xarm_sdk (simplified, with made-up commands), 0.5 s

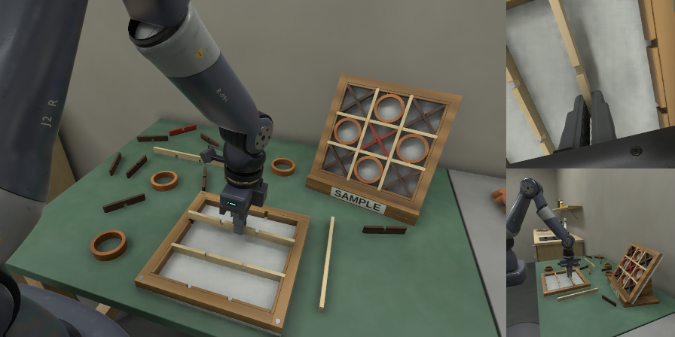R 434 -145 42, -1 5 -100, 100 1 0, 6. Base. Camera -3 -308 506, 78 25 -57, 32 -95 2
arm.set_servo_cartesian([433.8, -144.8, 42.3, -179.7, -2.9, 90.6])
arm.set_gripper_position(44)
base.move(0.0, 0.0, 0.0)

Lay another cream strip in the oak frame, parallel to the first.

arm.set_servo_cartesian([433.6, -143.6, 25.3, -179.7, -0.1, 90.7])
arm.set_gripper_position(0)
base.move(0.0, -0.1, 0.0)
